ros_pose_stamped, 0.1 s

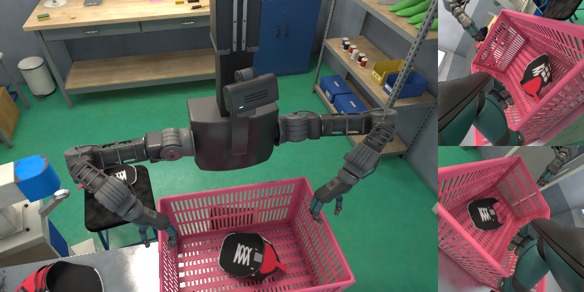R 406 -319 1075, 36 -7 -93, 0 100 -8, 50, tips 15 14 124, 21 79 125, 4 79 125, -12 80 122. L 407 229 1071, 35 6 -93, 2 100 7, 50, tips 15 -14 124, 21 -79 125, 4 -79 125, -13 -79 121. Base. Camera 892 -201 1937, -70 11 -70, 18 98 -2
right_pose: {position: {x: 0.4062, y: -0.3186, z: 1.0751}, orientation: {x: -0.005, y: 0.983, z: -0.038, w: 0.182}}
right_gripper: {position: 0.0499}
right_thumb: {thumb_x: 0.0152, thumb_y: 0.0143, thumb_z: 0.1238}
right_index: {index_x: 0.0211, index_y: 0.0792, index_z: 0.1250}
right_middle: {middle_x: 0.0041, middle_y: 0.0792, middle_z: 0.1251}
right_ring: {ring_x: -0.0125, ring_y: 0.0797, ring_z: 0.1215}
left_pose: {position: {x: 0.4072, y: 0.2291, z: 1.0711}, orientation: {x: 0.014, y: 0.983, z: 0.035, w: 0.180}}
left_gripper: {position: 0.0496}
left_thumb: {thumb_x: 0.0151, thumb_y: -0.0145, thumb_z: 0.1240}
left_index: {index_x: 0.0209, index_y: -0.0789, index_z: 0.1252}
left_middle: {middle_x: 0.0043, middle_y: -0.0793, middle_z: 0.1251}
left_ring: {ring_x: -0.0128, ring_y: -0.0795, ring_z: 0.1214}
base: {forward: 0.0000, left: 0.0000, turn_left: 0.000}

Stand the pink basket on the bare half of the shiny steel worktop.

right_pose: {position: {x: 0.3898, y: -0.3448, z: 1.1154}, orientation: {x: -0.004, y: 0.978, z: -0.039, w: 0.203}}
right_gripper: {position: 0.0505}
right_thumb: {thumb_x: 0.0152, thumb_y: 0.0144, thumb_z: 0.1238}
right_index: {index_x: 0.0207, index_y: 0.0793, index_z: 0.1249}
right_middle: {middle_x: 0.0040, middle_y: 0.0795, middle_z: 0.1249}
right_ring: {ring_x: -0.0128, ring_y: 0.0798, ring_z: 0.1215}
left_pose: {position: {x: 0.3907, y: 0.2555, z: 1.1114}, orientation: {x: 0.014, y: 0.979, z: 0.037, w: 0.198}}
left_gripper: {position: 0.0495}
left_thumb: {thumb_x: 0.0151, thumb_y: -0.0146, thumb_z: 0.1240}
left_index: {index_x: 0.0201, index_y: -0.0796, index_z: 0.1250}
left_ring: {ring_x: -0.0131, ring_y: -0.0796, ring_z: 0.1214}
base: {forward: -0.0001, left: 0.0000, turn_left: 0.000}
